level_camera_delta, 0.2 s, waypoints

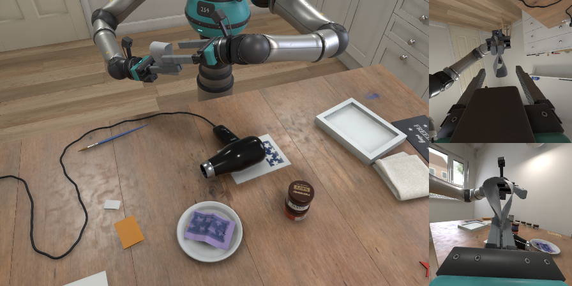R -99 528 758, 85 -31 -42, -45 -1 -90, 2. L -100 478 758, -85 30 42, -45 -3 -89, 70. Camera 744, 1 74 67, 100 -1 0

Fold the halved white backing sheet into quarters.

R500500500500500500498 L470511515502499498500
